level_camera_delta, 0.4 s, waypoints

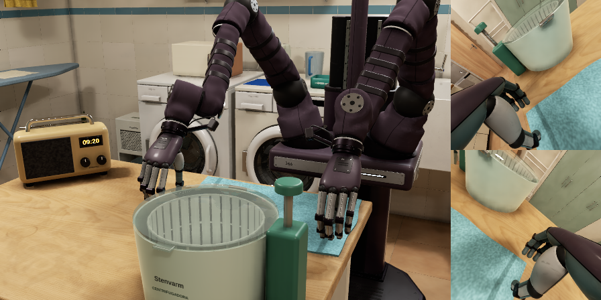R -140 457 1056, 0 100 0, -42 0 -91, 55, tips 15 8 140, 21 78 140, 4 79 140, -12 78 136, -27 80 121. L 210 456 894, 0 100 0, 42 0 91, 55, tips 15 -8 140, 21 -78 140, 4 -79 141, -12 -78 136, -28 -80 121. Camera 508, -1 31 95, 100 2 0

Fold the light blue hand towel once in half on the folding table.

R500532500500500500492t500503500i500494500m500493500r500494500l500494500 L500532500500500500493i500506500m500507500r500506500l500506500
